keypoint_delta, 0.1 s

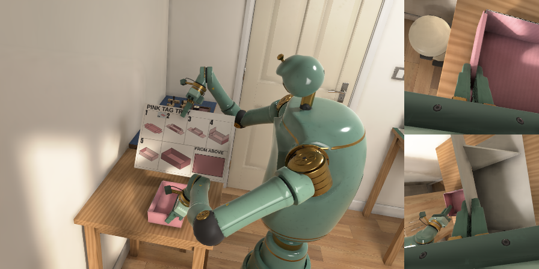R -33 584 1295, -43 81 -40, 14 50 85, 3. L -54 865 921, -49 87 8, 16 0 99, 6. Base. Camera 910, 4 46 89, 100 -9 0

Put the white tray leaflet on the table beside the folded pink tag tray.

R500499501501502502500498495 L452499508498499495500499506
